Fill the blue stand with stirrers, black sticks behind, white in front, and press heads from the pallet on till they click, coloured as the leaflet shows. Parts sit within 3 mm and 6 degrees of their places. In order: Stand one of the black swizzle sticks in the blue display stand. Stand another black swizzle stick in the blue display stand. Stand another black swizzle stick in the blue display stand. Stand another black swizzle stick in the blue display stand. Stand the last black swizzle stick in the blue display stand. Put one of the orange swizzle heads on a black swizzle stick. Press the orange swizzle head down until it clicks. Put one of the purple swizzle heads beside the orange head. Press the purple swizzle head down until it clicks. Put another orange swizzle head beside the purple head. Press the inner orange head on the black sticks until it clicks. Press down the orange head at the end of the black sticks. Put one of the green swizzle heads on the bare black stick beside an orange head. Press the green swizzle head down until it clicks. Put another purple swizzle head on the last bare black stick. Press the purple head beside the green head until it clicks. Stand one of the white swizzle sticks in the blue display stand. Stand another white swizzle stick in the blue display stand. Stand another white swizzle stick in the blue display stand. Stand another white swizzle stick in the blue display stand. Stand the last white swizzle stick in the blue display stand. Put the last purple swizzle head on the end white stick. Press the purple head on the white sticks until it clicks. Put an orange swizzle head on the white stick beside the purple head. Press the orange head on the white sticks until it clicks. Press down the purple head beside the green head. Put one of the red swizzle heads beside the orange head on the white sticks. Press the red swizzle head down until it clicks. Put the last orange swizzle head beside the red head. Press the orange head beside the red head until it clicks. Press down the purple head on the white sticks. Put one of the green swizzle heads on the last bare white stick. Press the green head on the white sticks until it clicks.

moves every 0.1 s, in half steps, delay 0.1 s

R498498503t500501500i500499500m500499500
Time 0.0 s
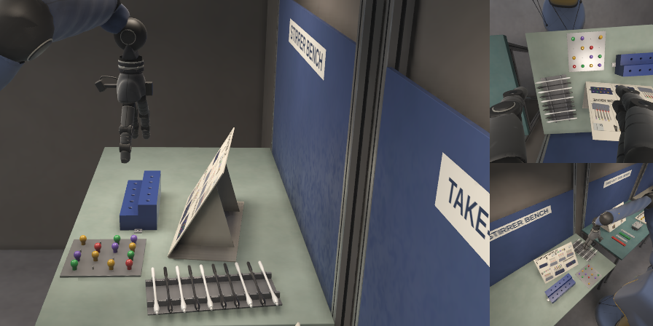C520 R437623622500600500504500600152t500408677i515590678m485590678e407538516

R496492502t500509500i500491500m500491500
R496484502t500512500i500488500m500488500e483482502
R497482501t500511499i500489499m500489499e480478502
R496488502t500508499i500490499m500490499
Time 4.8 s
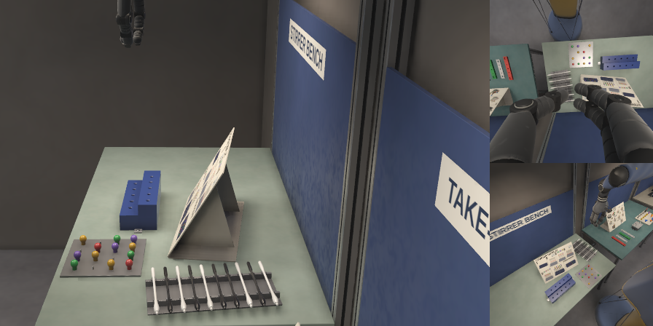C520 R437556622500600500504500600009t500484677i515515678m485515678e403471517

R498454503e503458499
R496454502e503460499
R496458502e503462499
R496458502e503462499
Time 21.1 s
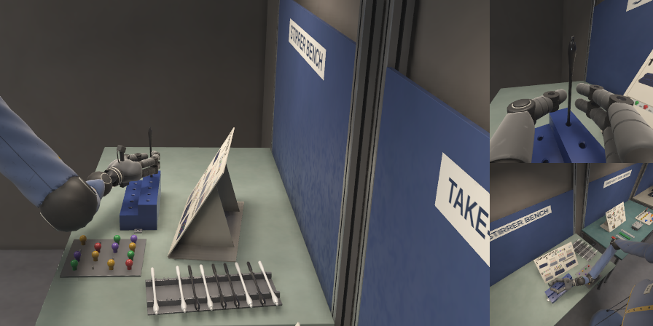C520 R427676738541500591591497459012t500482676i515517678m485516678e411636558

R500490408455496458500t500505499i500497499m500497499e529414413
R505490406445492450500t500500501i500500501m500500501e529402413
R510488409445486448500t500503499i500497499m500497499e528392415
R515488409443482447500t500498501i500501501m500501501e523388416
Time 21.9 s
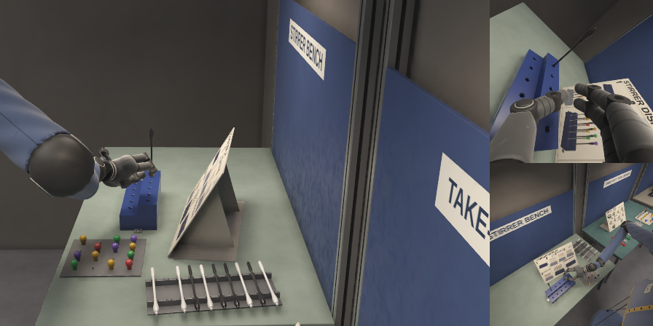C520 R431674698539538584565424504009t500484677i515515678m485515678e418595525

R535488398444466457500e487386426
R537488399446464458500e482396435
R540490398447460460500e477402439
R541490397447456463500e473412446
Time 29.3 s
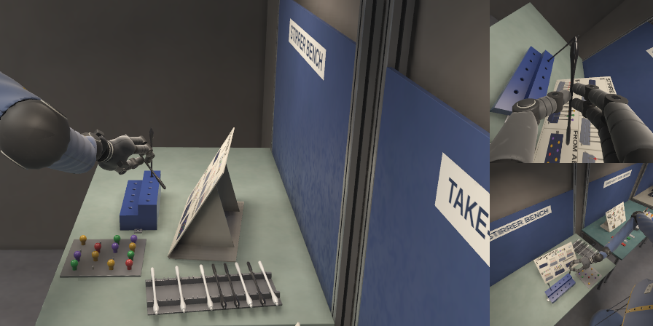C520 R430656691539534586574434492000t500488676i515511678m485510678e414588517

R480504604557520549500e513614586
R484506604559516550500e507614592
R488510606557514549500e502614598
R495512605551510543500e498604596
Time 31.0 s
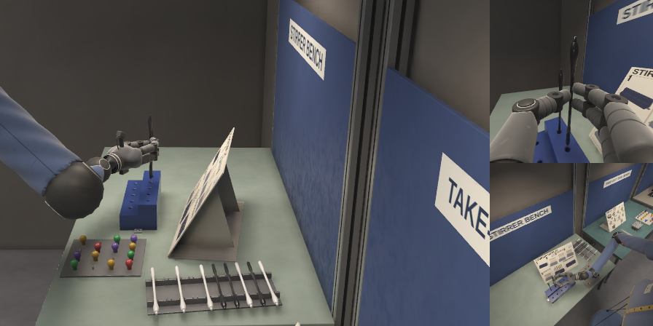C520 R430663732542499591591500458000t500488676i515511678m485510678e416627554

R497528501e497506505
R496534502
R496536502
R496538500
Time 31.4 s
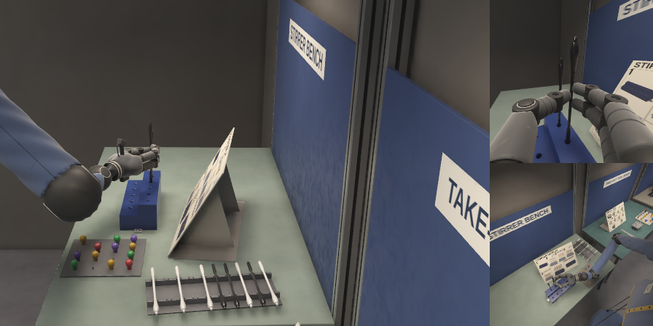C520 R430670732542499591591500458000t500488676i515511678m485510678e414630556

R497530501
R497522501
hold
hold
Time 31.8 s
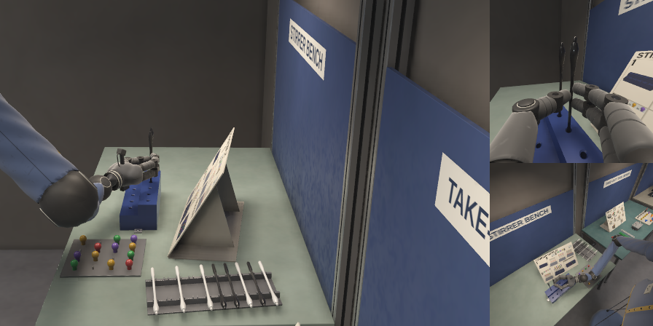C520 R430675732542499591591500458000t500488676i515511678m485510678e413633556

Rt500512495i500490496m500490496
Rt500504499i500497499m500497499
Rt500499500i500501500m500501500
Rt500498500i500502500m500502500
Rt500497500i500503500m500503500
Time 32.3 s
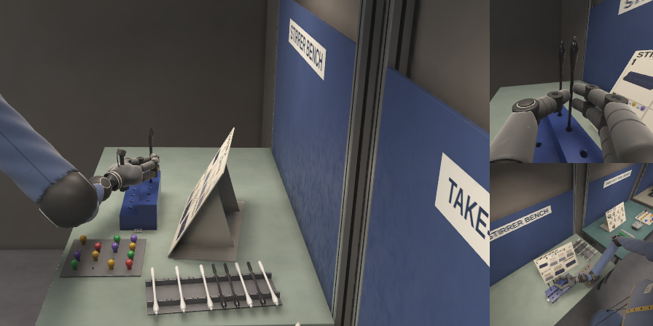C520 R430675732542499591591500458003t500486676i515512678m485512678e413633556

Rt500496500i500504500m500504500
Rt500495500i500505500m500505500
Rt500497500
hold
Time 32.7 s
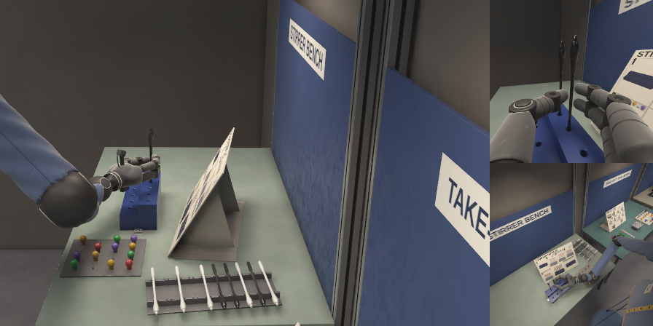C520 R430676732542499591591500458013t500481676i515516678m485516678e413633556

hold
R497498498
R490498481498500499500e503488483
R483498461496500495500t500503500i500497500m500497500e500480463
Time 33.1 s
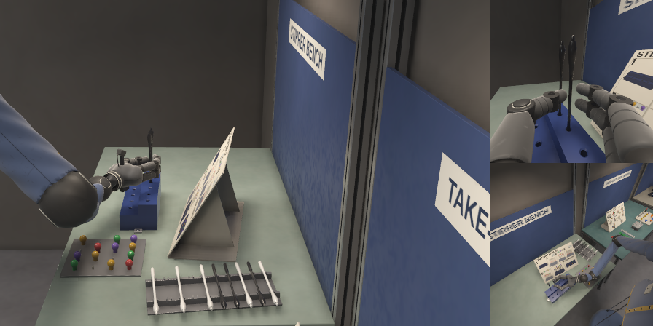C520 R430676731542500591591500458015t500481676i515518678m485518678e413632555

R483494433486498485500t500504499i500497499m500497499e501462438
R487492414472498472500t500502500i500498500m500498500e504440420
R498490407457496459500t500504499i500496499m500496499e514414411
R506486409447492451500t500499500i500501500m500501500e517398410
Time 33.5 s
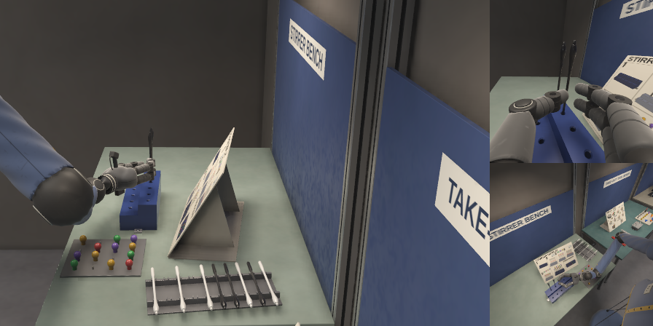C520 R427675716542507590590481460009t500484676i515515678m485515678e414621540

R514488411444486449500i500500501m500501500e515390414
R518486411442482448500t500498501i500501501m500501501e507386414
R524484410444478449500e503382419
R527484409444476452500e496382422
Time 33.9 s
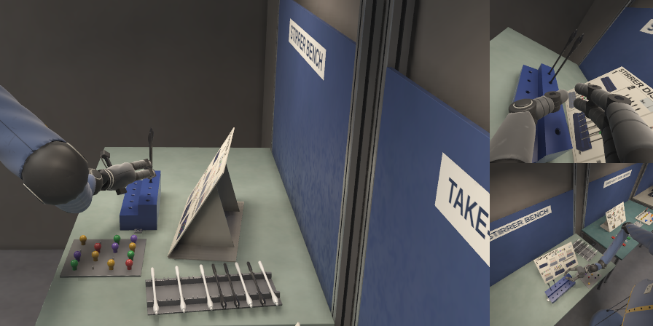C520 R431673697540528587577438484010t500483676i515515678m485515678e415599523

R533486406444472452500e488384424
R537486406443470454500e481392429
R541486404444466457500e475398435
R545486406446462458500e472406440
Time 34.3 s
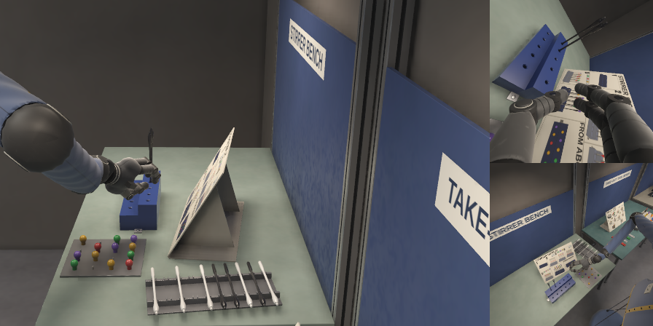C520 R438672677537547580550417525010t500483677i515515678m485515678e412578509

R549488406447460460500e471416449
R551490407447458463500e474426460
R554492409449454464500e478436469
R555496412450452467500
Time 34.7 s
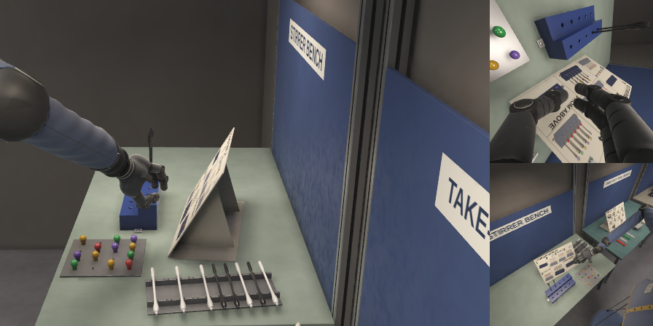C520 R448670656532565569513424564010t500483677i515515678m485515678e406562500

R560498412449448468500
R560498415450446471500
R561502417453444473500e509462505
R562506420452442475500e521462516
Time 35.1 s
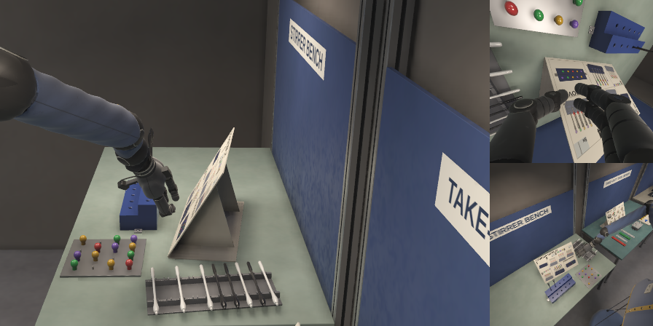C520 R460671638525579556470452582010t500483677i515515678m485515678e404555498

R562510425455440479500e530466529
R560514428455438481500
R559516433456436484500
R557522436457432487500
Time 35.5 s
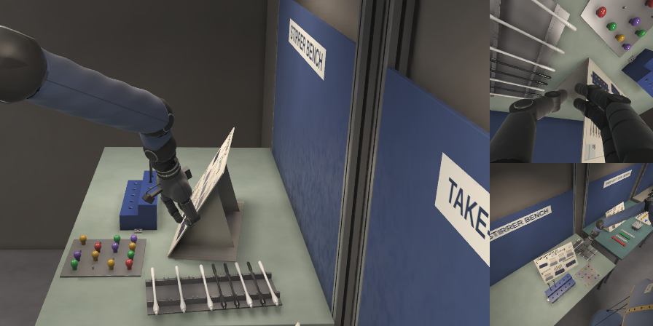C520 R472675621517590539431483570010t500483677i515515678m485515678e410549503

R556526442459430491500
R551530446460430493500
R548536452463430497500e559500575
R545542457465430501500
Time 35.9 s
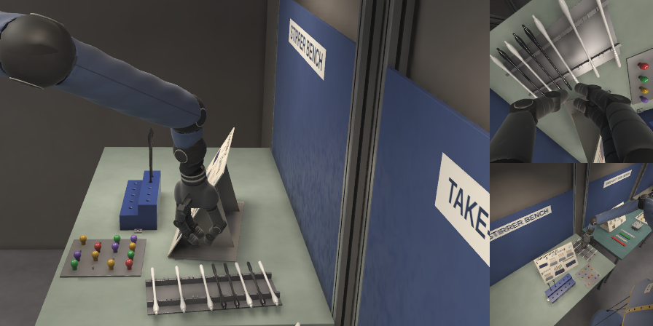C520 R483682608508598520404502529010t500483677i515515678m485515678e421546516

R540556463468436503500
R536562470475446504500e555522582
R521560480482464503500
R510550487490482501500e521544535
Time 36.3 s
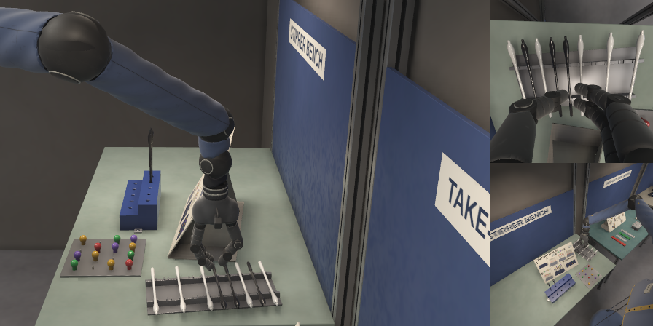C520 R492694600500600503401501487010t500483677i515515678m485515678e430549530

R502528497496492500500
hold
hold
hold
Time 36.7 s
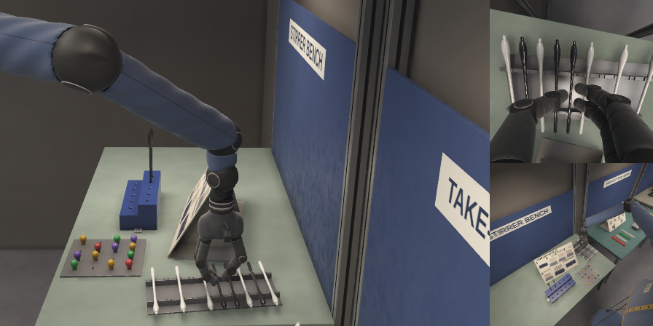C520 R493700599500600500402500481010t500483677i515515678m485515678e431553532

hold
hold
R499512502
R500526500498502499500
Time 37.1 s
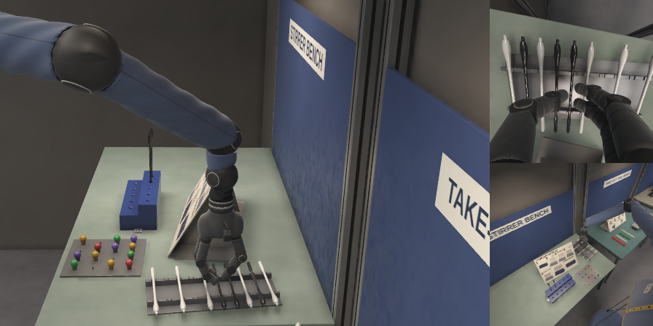C520 R493700599500600500402500481010t500483677i515515678m485515678e432554532

R498530499
R497524501
R497514501
R497506501
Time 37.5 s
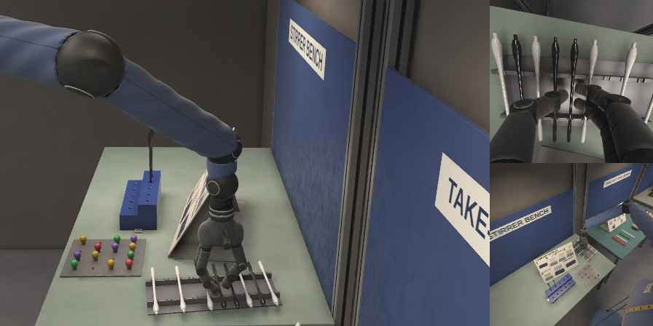C520 R493706599500600499402500482010t500483677i515515678m485515678e432557534

hold
Rt500504500i500495500m500495500
R497498501t500505500i500494500m500494500
Rt500505500i500494500m500494500
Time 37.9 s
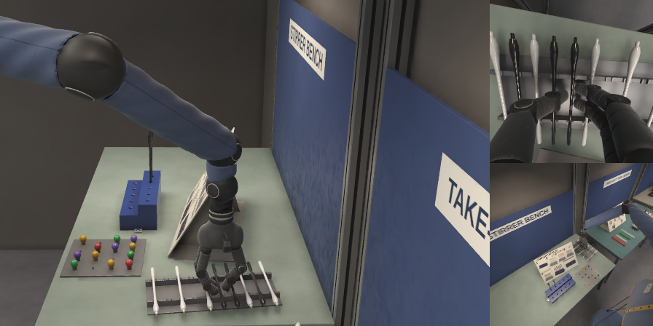C520 R493707599500600499402500482005t500485677i515513679m485513679e432557534

Rt500503499i500497499m500497499
Rt500509495i500493496m500493496
Rt500515492i500488494m500488494
R497494501t500517492i500487494m500486494
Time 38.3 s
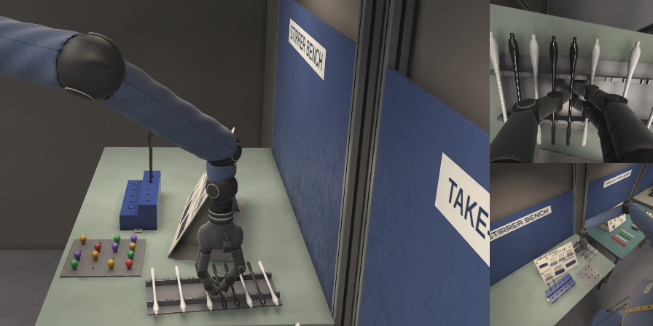C520 R493707599500600499402500482001t500488676i515511678m485511678e432557534

R496474502i500487494
R494452503503506499500
R484430507509522496500
R472418512515540495500e460478433
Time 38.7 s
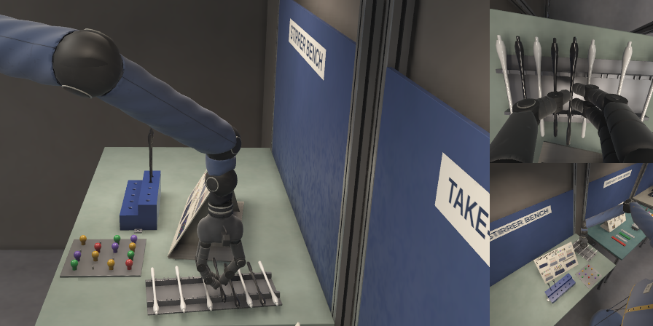C520 R492699599502600502401502489000t500488676i515510678m485510678e429554529

R461418517524556495500e446484416
R457426524530566496500e438494411
R452438528533570498500
R451442534536570502500
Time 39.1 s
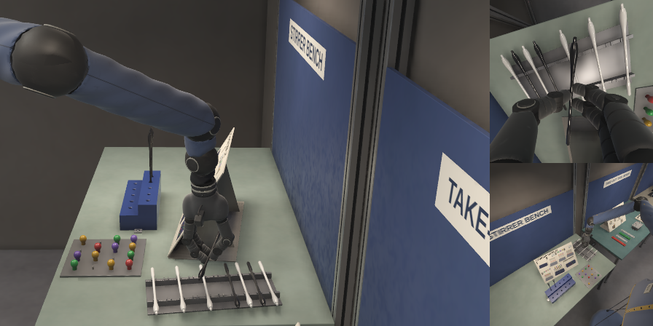C520 R484683605510598519406503534000t500488676i515510678m485510678e417552511

R445448540537570507500
R442450545540568511500
R438452552541566512500
R435454557544566516500e444506449
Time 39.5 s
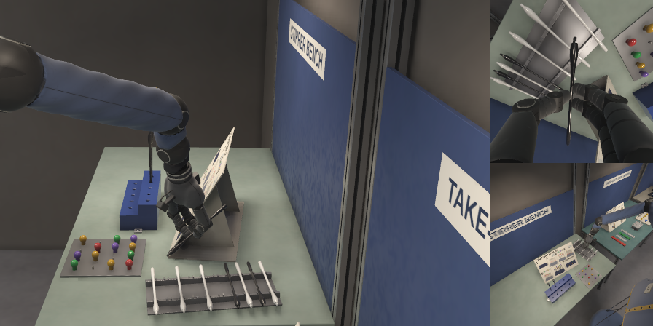C520 R472673614518591537434483573000t500488676i515510678m485510678e403554497

R435458562545562519500
R435460569545560521500
R433466572546558524500
R433470577549556528500
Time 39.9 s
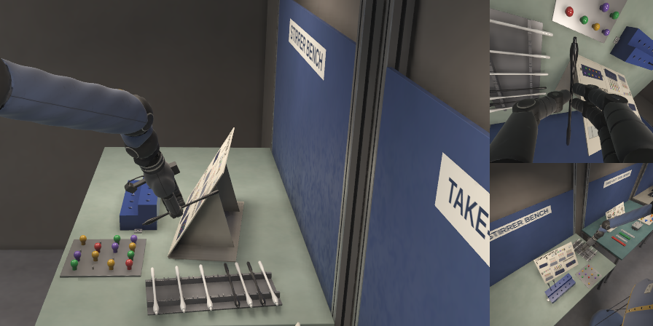C520 R460665628526580554475452584000t500488676i515510678m485510678e395556490

R433474581549552531500
R435476585551550532500
R439480590552548534500e504524505
R441484591553544537500e516528516
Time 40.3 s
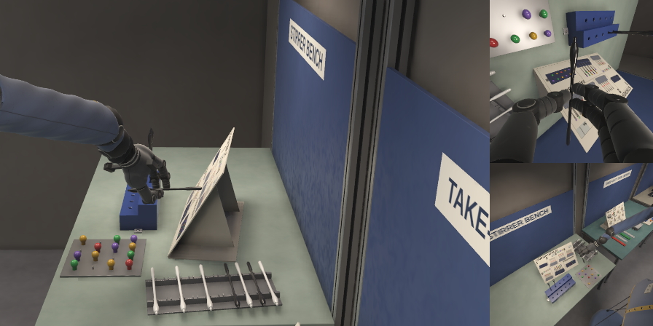C520 R447660646533565568518425564000t500488676i515510678m485510678e394561489

R444486594553540540500
R447490596553538540500
R452492597555536541500
R454496600556534543500e543574554
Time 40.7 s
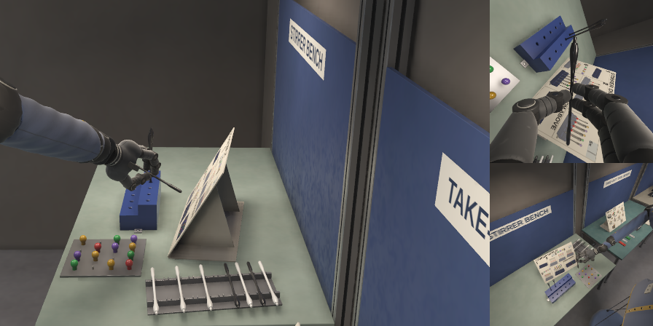C520 R437657666537548580554419523000t500488676i515510678m485510678e401571497

R459498601555528545500
R464500599557526546500
R469504598558522547500
R474506598559520550500e527608582
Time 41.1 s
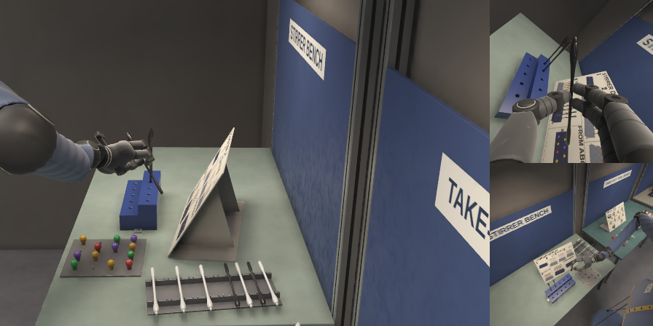C520 R431656686540528587579442482000t500488676i515510678m485510678e410589511

R482508600559516550500e525606590
R488510601557512549500e517608595
R495514601549508544500e511602594
R502516598540506534500e507592592
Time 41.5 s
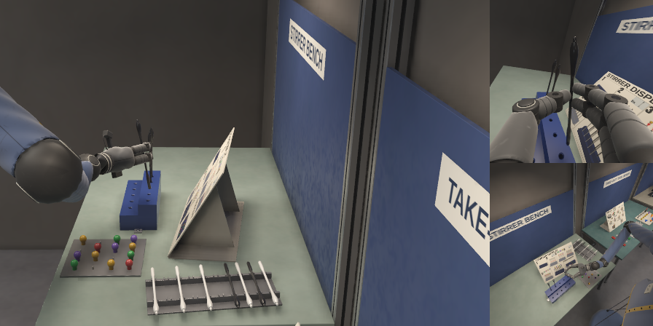C520 R429657706541507591590484460000t500488676i515510678m485510678e414610530

R506516582527504522500e506566577
R507514560515502511500
R504508532507500504500
R498504512502500501500
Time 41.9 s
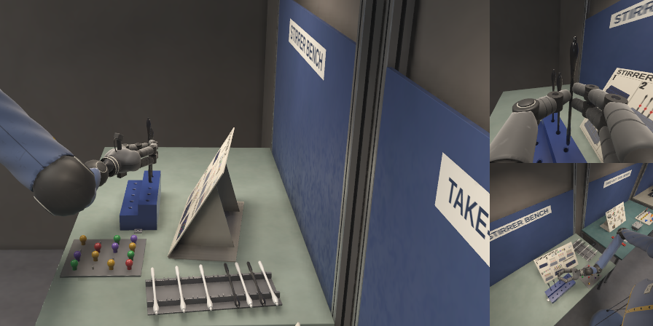C520 R431660719542500591591500458000t500488676i515510678m485510678e415620543

hold
hold
hold
hold
hold
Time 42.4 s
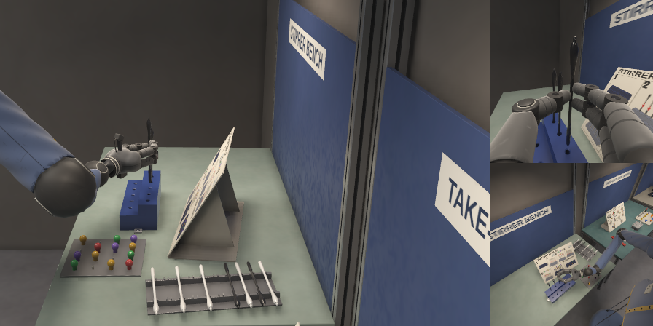C520 R431660719542500591591500458000t500488676i515510678m485510678e415620543

R496500502
hold
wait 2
R498508499t500515493m500486493
R498518496
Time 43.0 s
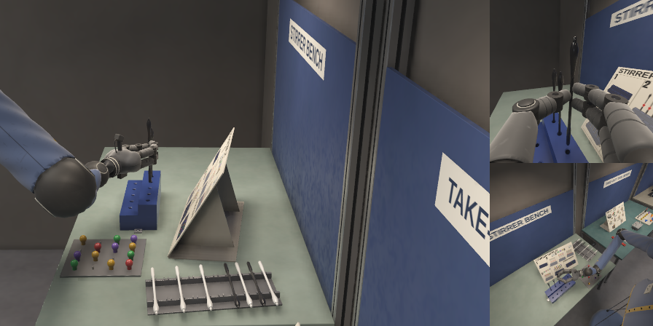C520 R431660719542500591591500458000t500488676i515510678m485510678e415621543

R497522498
R497520501
R497524501e499508506
R497532501
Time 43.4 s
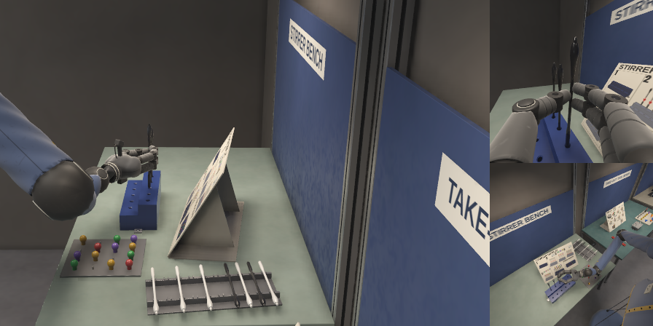C520 R431665719542500591591500458000t500488676i515510678m485510678e414623544

R497538501
R497538501
R497530501
R497520501
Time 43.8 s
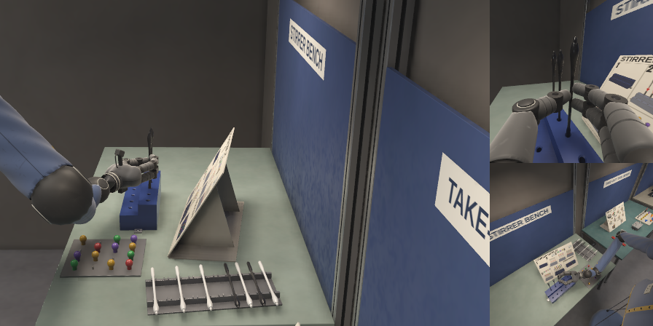C520 R431673719542500591591500458000t500488676i515510678m485510678e412627545

R497510501
hold
hold
Rt500508497i500493498m500493498
Rt500499500i500499500m500499500
